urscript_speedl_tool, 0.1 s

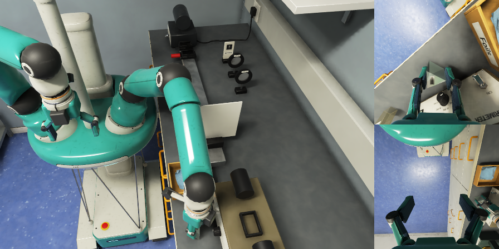R -289 554 464, 0 100 0, 99 0 16, 96. L 31 795 319, 0 100 0, 53 0 85, 37. Camera 823, 0 74 67, 100 -1 0

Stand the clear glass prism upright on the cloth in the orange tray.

speedl(in_tool([0.000, 0.000, 0.000, 0.00, 0.00, 0.00]), a=5) # right
rq_move(0) # right
speedl(in_tool([0.000, 0.005, -0.063, 0.00, 0.00, 0.00]), a=5) # left
rq_move(180) # left
